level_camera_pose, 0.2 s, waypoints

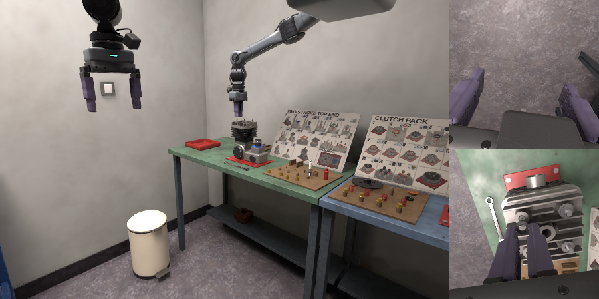R 73 151 1306, 0 100 0, 72 0 69, 14. L -259 41 578, 0 100 0, 70 0 71, 94. Base. Camera 403, 0 25 97, 100 1 0
R518538576500600500572500569014 L435510395500600500570500571094 B500500500

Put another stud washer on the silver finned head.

R518539576500600500572500569000 L435510394
